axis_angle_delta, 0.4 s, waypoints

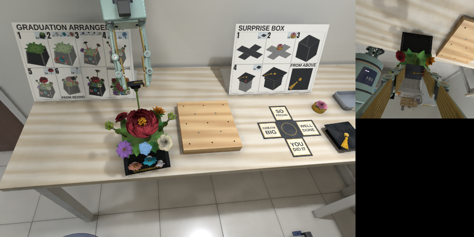R 633 105 244, -42 -57 -71, 80 -60 1, 55. Base. Camera 340 -270 671, 50 35 -80, 63 -77 6

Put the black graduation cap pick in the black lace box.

position: 0.4 0.6 0.8; rotation: 0.58 0.55 -0.60 0.1; gripper: 6.3
